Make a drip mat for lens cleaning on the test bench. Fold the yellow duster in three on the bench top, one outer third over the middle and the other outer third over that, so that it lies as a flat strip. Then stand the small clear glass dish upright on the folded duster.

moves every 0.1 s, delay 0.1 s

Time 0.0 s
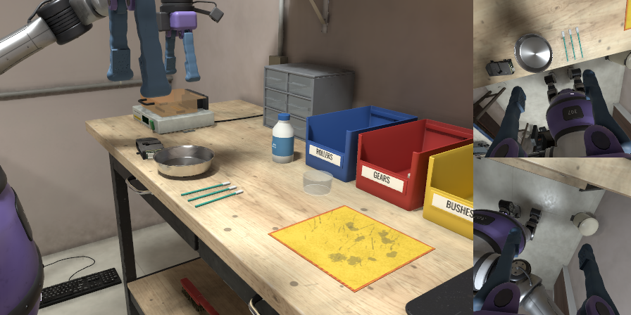C520 R470523367500600500552500414100e441493298 L470538476500600500552500415100e401508508

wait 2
R500501501502502501500
R501501504504504502500
R501502506507506503500
R501502508510509504500e498507493
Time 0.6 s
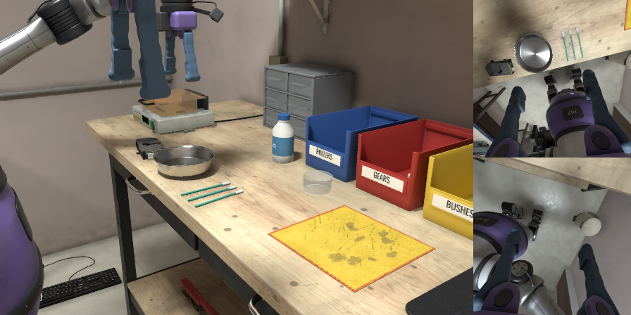C520 R470523368499600503549503413100e441494297 L470538476500600500552500415100e401509508

R501502511513512505500e497508491
R502501514516515507500e499511490
R504499516518517510500e501514489
R505497518520520513500e501517489
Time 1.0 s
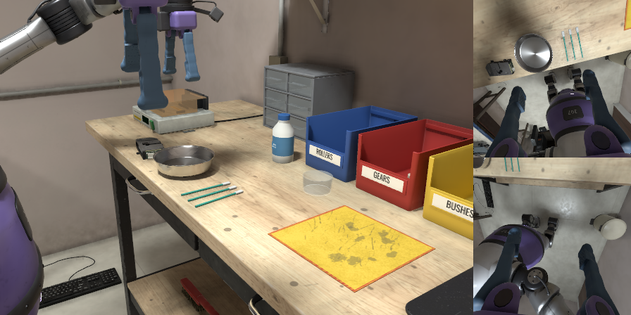C520 R471524373493597523532524408100e440498293 L470537476500600500552500414100e401508508

R507493520522522516500e501519488
R509489520524524520500e502521487
R513485521525526524500e503524487
R517481520526526528500e505526488
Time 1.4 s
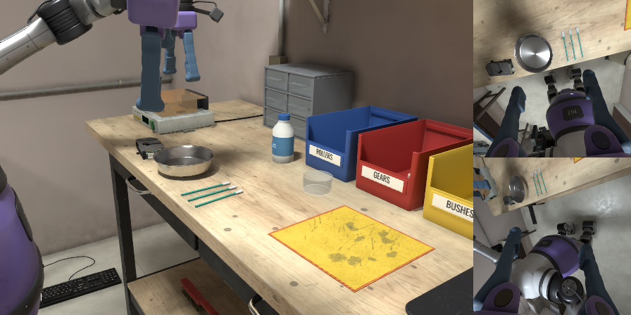C520 R474520382484580558491557418100e441506288 L470537476500600500552500414100e401508508

R522476518527526532500e506528489
R528473515528526537500e507530490
R535472510529525543500e508532492
R542473506529524548500e510534494
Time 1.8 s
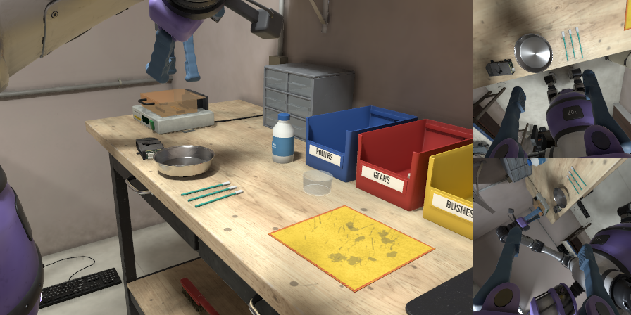C520 R484510390485540590433563460100e443518284 L470538476500600500552500414100e401508508

R549477502529521551500e512533497
R555483498530518555500e514534500
R561493495530515559500e516534503
R564505496530512561500e517532506
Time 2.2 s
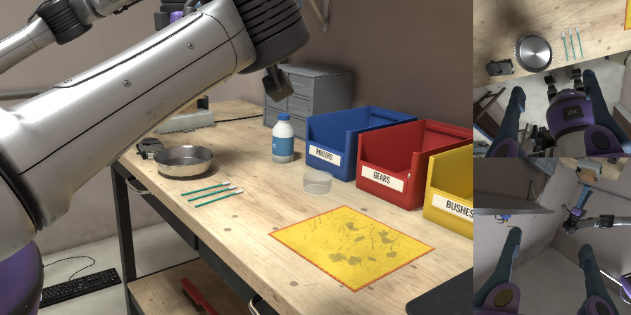C520 R505500390505491599400498505100e448532282 L470538476500600500552500414100e401509508

R566519498530510563500e519531509
R564534502529508564500e520529513 Le500500500
R559548508528507565500
R551558516528506565500
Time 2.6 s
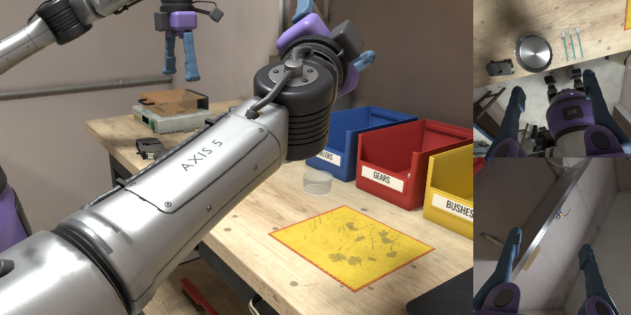C520 R534509389542470585447415496100e457546286 L470537476500600500552500414100e401509508

R542567521527506566500e522520520
R530570523526506567500e521512521
R518566522525508566500e519506520
R509564519523510564500e517503519
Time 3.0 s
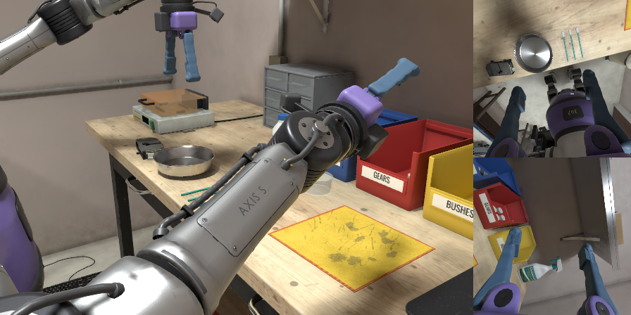C520 R553537397569496572540419457100e467554295 L470538476500600500552500415100e401509508

R505560512518514560500e516500519
R504556503511518554500e515496518
R504549493504520547500e515493519
R503541486499520540500e514493519
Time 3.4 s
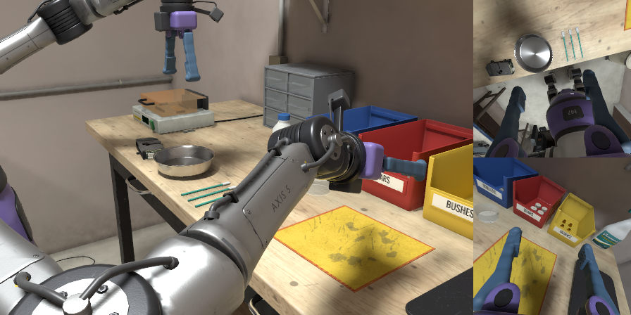C520 R556564403567541562570493429100e474554304 L470538476500600500552500415100e401509508

R499534483496520535500e512492517
R494528481494520532500e510492515
R491521482494519528500e511491517
R488515483493518525500e509491515
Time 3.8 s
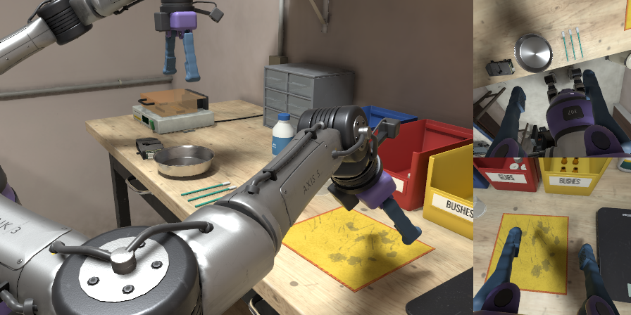C520 R555580396549577541540522411100e479551311 L470538476500600500552500415100e401509508

R486510484492516523500e508489514
R485506485492515521500e507489513
R486502487492513518500
R486500489492511515500
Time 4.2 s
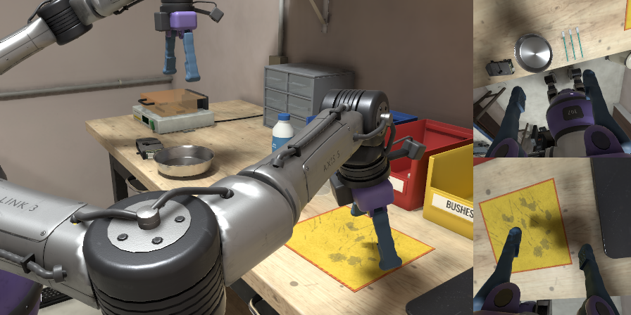C520 R549585389526594522507521402100e483547317 L470538476500600500552500414100e401509508

R488498490492510513500
R489497492492509511500
R491496493493507509500e504491509 Le500499500
R492496494494505507500
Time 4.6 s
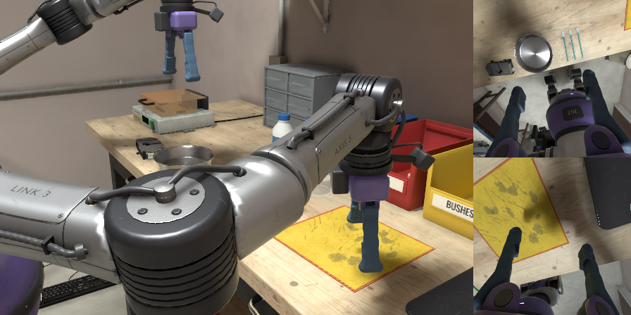C520 R544584384509599508488509401100e485545322 L470538476500600500552500415100e401509508

R494496496495504505500
R496498498497503503500
R498498498498502502500
R499499499
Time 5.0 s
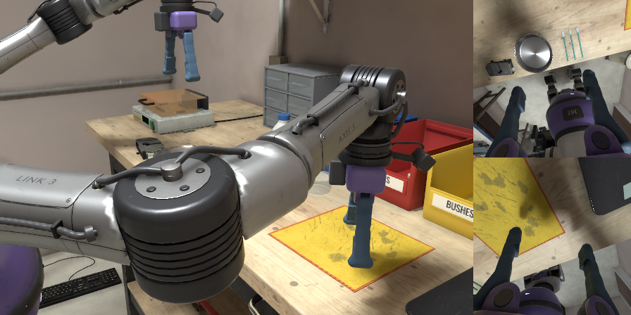C520 R541583382501600501481501402100e486542325 L470538476500600500552500414100e401508508

hold
hold
R501510500500500500460
R502521499500500500460
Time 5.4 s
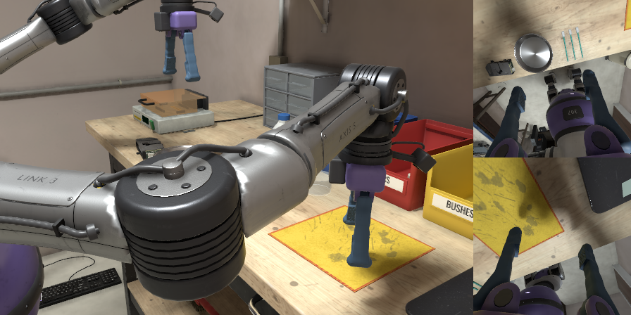C520 R541583382500600500480500402100e486542325 L470538476500600500552500415100e401508508

R502525499500500500460
R501525500501500500460
R500522500500500500480
R500517500500500500472
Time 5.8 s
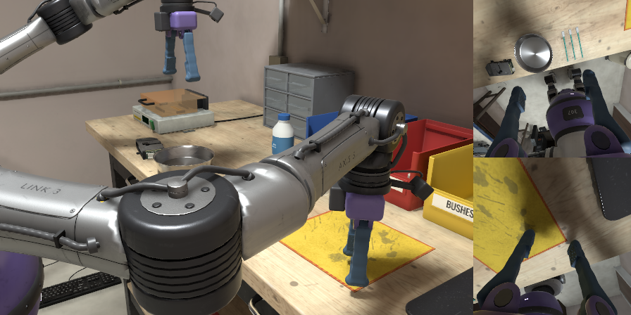C520 R541594382500600500480500402057e486546325 L470538476500600500552500415100e401508508

R501509502
R501503503500500500492
R501502504
R501502504500500500491
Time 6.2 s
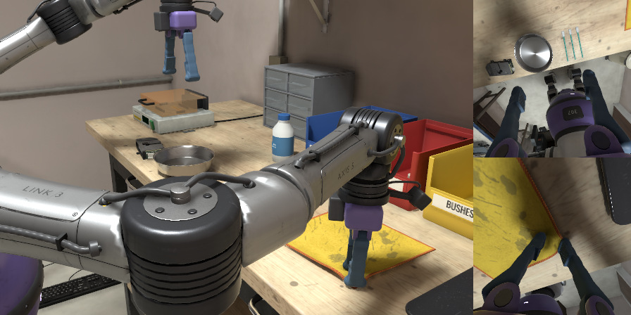C520 R541597383500600500480500402024e486548325 L470537476500600500552500414100e401508508

R501502505
R501501505500500500494
R501502505
R501501505500500500495
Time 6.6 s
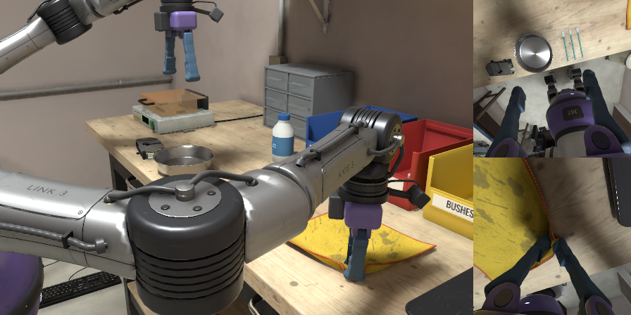C520 R542597385500600500480500402007e487548327 L470538476500600500552500414100e401508508

R500501505
R500501504
hold
R501501501
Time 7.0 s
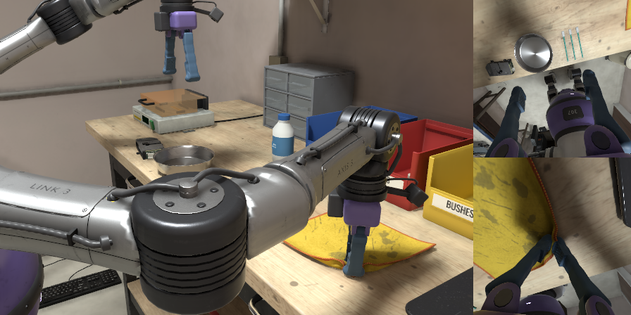C520 R542597387500600500480500402002e487548328 L470538476500600500552500415100e401508508

hold
hold
hold
hold
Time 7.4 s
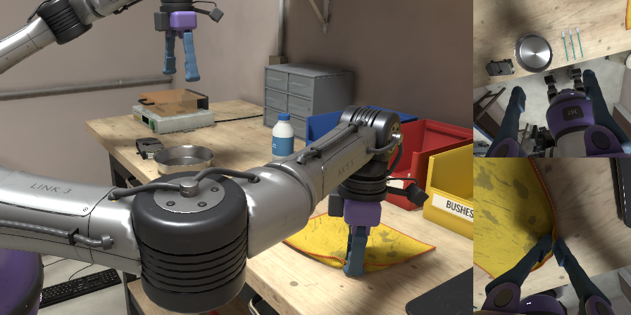C520 R542597387500600500480500402002e487548329 L470538476500600500552500414100e401508508

hold
R500502499
hold
hold
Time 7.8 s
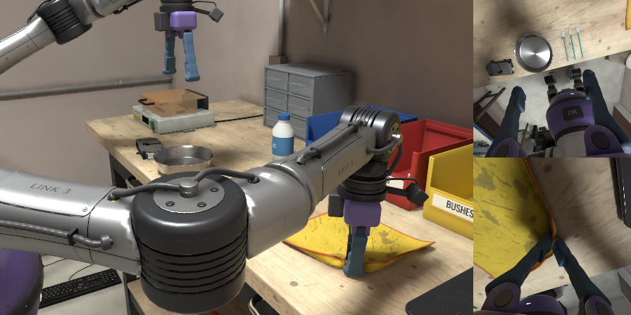C520 R542598387500600500480500402002e487548329 L470538476500600500552500414100e401508508

hold
hold
R500496500498499493500e498495493
R500491500497497485500e496492486
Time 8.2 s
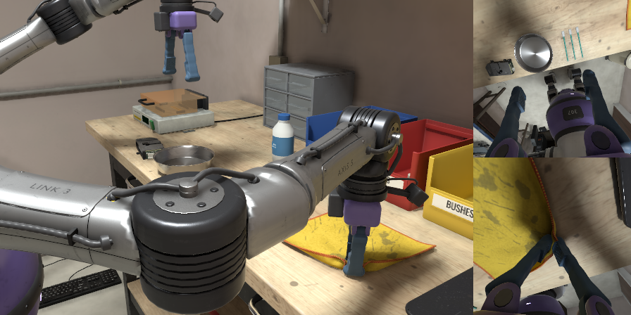C520 R542597387501600500480500402002e487548329 L470538476500600500552500414100e401508508

R499488501497495483500
R499488502498494484500
R499491503499492485500
R498492504499490486500
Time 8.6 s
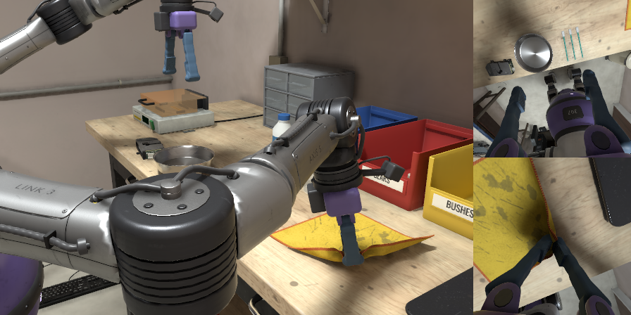C520 R542593387527596497488500401002e485545322 L470538476500600500552500415100e401508508

R497493504499488487500
R497493504500486488500
R498495504501485490500
R498496505501485491500
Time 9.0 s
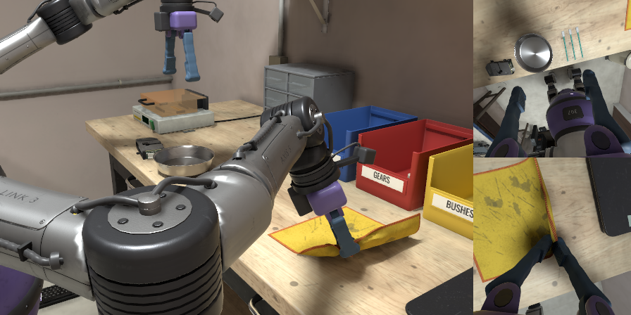C520 R541590389545589503508500400002e482545316 L470538476500600500552500414100e401508508

R498497505502485493500
R498497504502484494500
R498498504502483495500
R497499504501482497500
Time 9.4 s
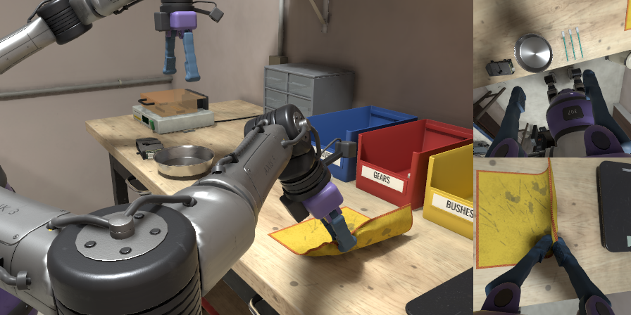C520 R540588391552584517532500405002e479546310 L470538476500600500552500414100e401508508

R497499504501482498500
R497499505501482499500
R497500504501483500500
R497500504500483501500e498497496
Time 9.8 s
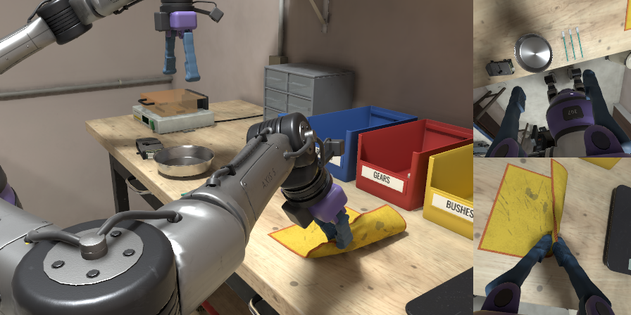C520 R538588393548582532557500418002e475547305 L470538476500600500552500414100e401508508

R498501504499482502500e500496499
R497501504498482503500
R497502504496483503500
R497502504495484503500
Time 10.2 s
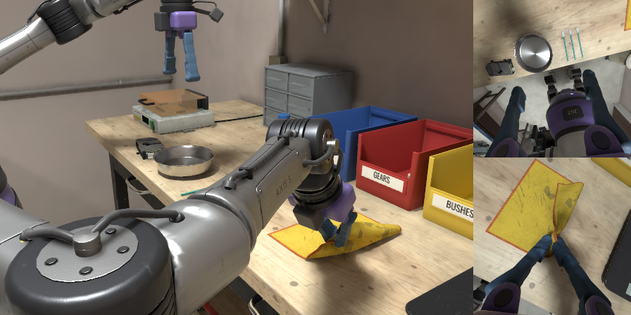C520 R537588395535584542577500436002e475546304 L470538476500600500552500415100e401508508

R497503505494484504500
R496503505493484505500
R497504504491485505500
R497505503489487504500
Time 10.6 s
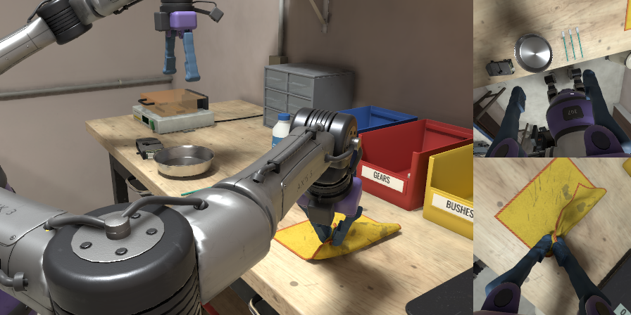C520 R536589397519590540590500456002e478546309 L470538476500600500552500415100e401508508

R497506504488488504500
R498506504487489504500
R499508503485491504500
R499509502484493504500
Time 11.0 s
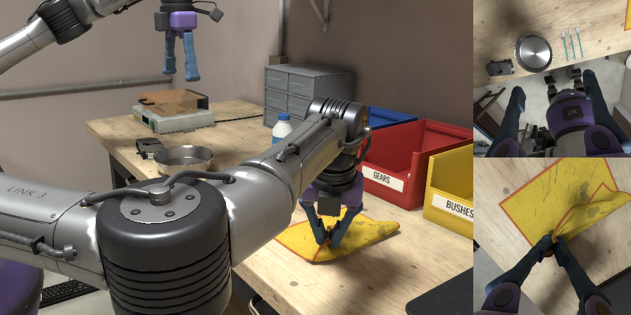C520 R535592399506597524596500474002e484545319 L470538476500600500552500415100e401508508

R499509501484495503500
R498509501484497503524
R496505501490499502500
R494501501
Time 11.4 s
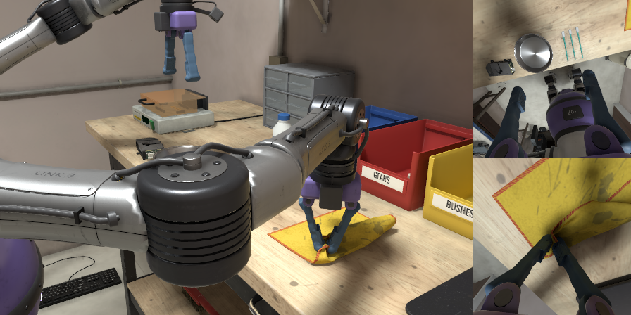C520 R534596399500600501598501480002e488544332 L470538476500600500552500414100e401508508

R495500500e500496499
hold
hold
R500500500500500500500
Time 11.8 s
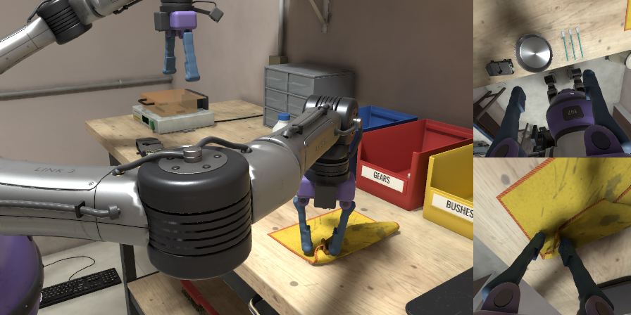C520 R532596400500600500598500480026e488543332 L470538476500600500552500415100e401508508

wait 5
R500499500
hold
R500499501
hold
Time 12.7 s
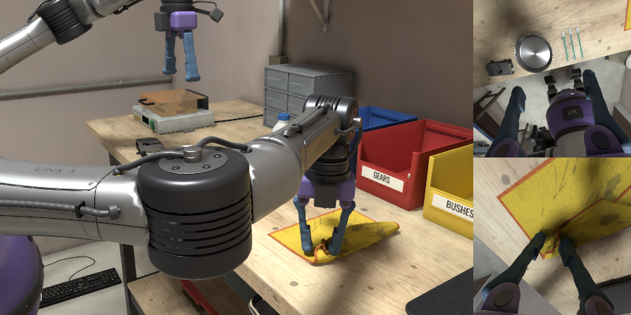C520 R532596400500600500598500480026e488542332 L470538476500600500552500414100e401508508

hold
R496484504
R490470511
R479477522
R472493530
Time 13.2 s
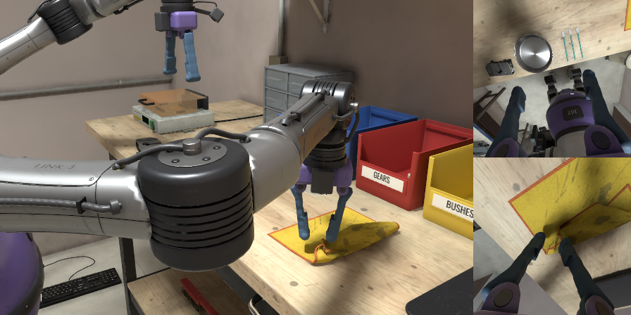C520 R530589402500600500598500480026e489540334 L470538476500600500552500414100e401508508

R474501528
R479502521e502497512
R488501511
R496500504
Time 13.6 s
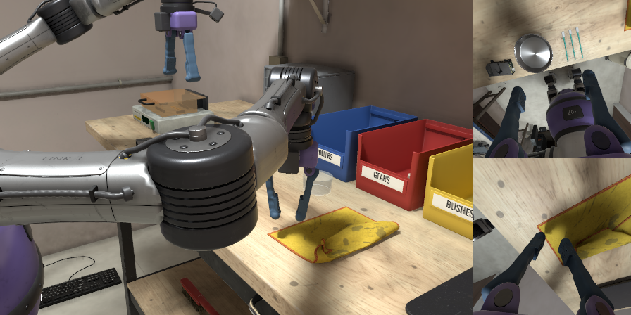C520 R519587413500600500598500480026e490539339 L470538476500600500552500415100e401509508

hold
hold
R500512500500501500500
R499523500500502500500
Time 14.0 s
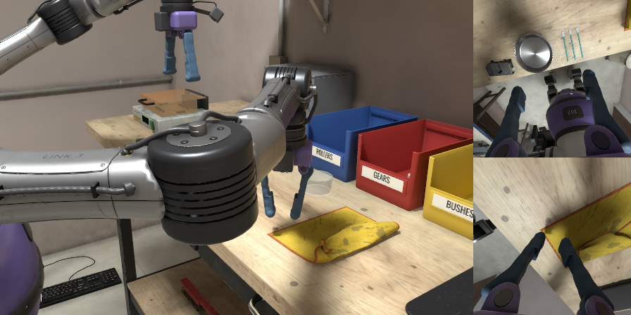C520 R518587415500600500598500480026e490539340 L470538476500600500552500414100e401509508

R499525500500502500500
R499519500500501500494
R500510500
R503503500500500500487
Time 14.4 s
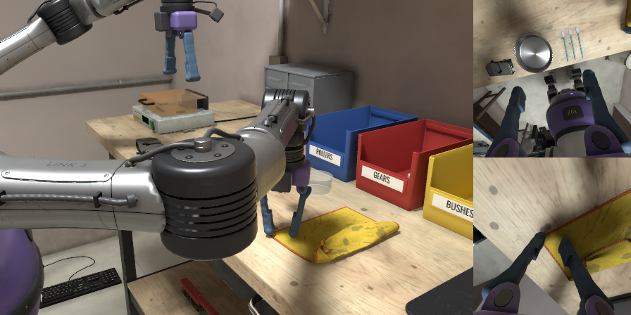C520 R518597415500600500597500478026e490543340 L470538476500600500552500414100e401509508

R504503499
R503502499500500500496
R504502499
R504502499500500500495
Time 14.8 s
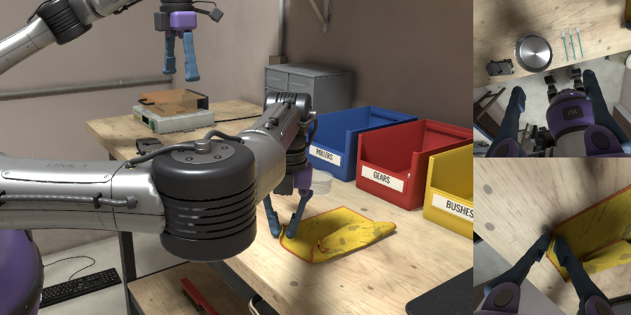C520 R519597414500600500597500478007e490543340 L470538476500600500552500414100e401509508

R504502499
R503502499
R502502499
hold
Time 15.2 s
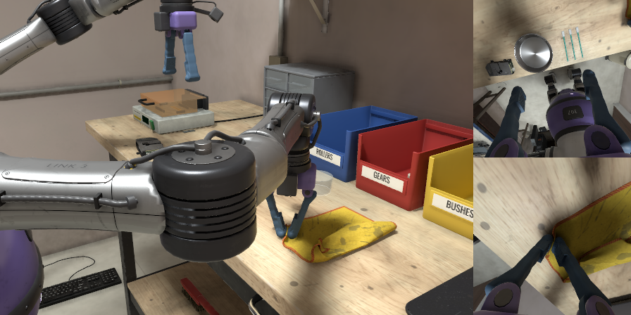C520 R520598414500600500597500478002e490544340 L470538476500600500552500415100e401509508

hold
hold
R501494500507501499500
R501487499514502497500
R501484498517504496500
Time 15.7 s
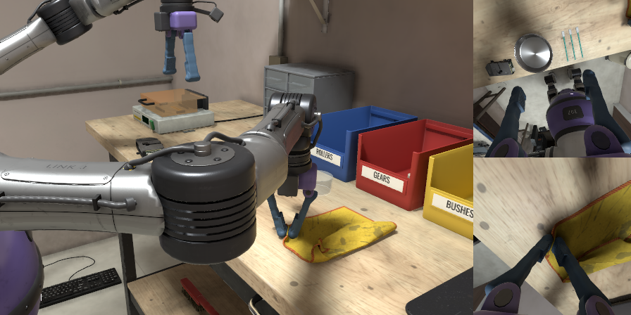C520 R521597414501600504597500477002e490544338 L470538476500600500552500414100e401509508

R501486497517507496500
R502488497515509496500
R504489496513510495500
R504491495512512496500e490500476
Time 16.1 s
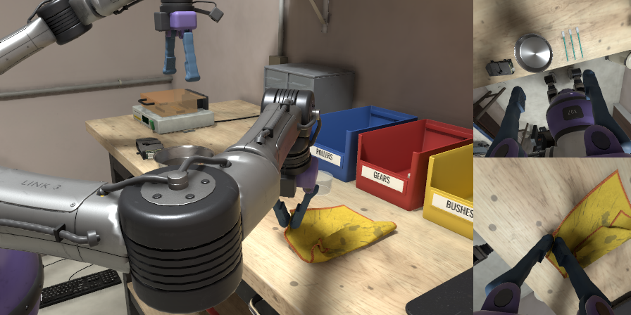C520 R521590413510596528595500468002e486545324 L470538476500600500552500415100e401509508

R503493495511513496500e490499478
R503494495509514496500e491500481
R504495495508515496500e492501484
R504496495506516496500
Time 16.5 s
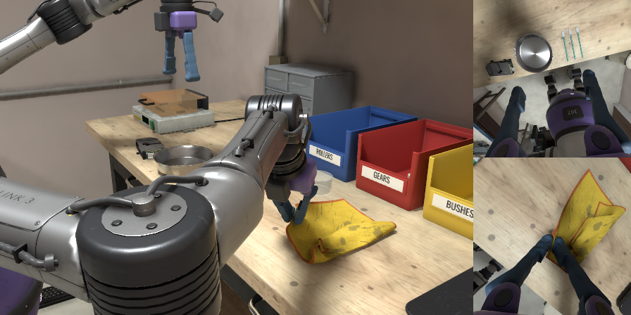C520 R523587411523589540586500449002e481545314 L470538476500600500552500414100e401508508

R504497494505516496500
R504498495504517496500
R504498495503518497500
R504498495501518498500
